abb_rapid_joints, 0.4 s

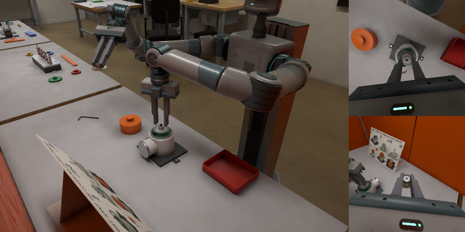R joints 84 28 -41 88 -110 79 8, 794 -103 327, 62 56 -56, 67 -74 0, 22. L joints 102 27 -86 88 -80 99 -77, 649 123 138, 0 0 -100, -65 76 0, 30. Torso joints 604. Base. Camera 1019 852 665, -43 -73 -52, -86 51 0
T_ROB_R: MoveAbsJ [83.5,27.9,-41.2,88.1,-109.7,79.4,7.9], vmax, fine, tool0;
T_ROB_R: g_MoveTo 21.6;
T_ROB_L: MoveAbsJ [101.6,26.6,-86.4,87.6,-80.1,98.9,-77.0], vmax, fine, tool0;
T_ROB_L: g_MoveTo 30.3;
Set_torso [603.8];
Set_base [0.0,0.0,0.0];

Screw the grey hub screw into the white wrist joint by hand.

T_ROB_R: g_MoveTo 0.0;
T_ROB_L: MoveAbsJ [103.4,26.3,-86.8,86.5,-78.5,99.6,-58.7], vmax, fine, tool0;
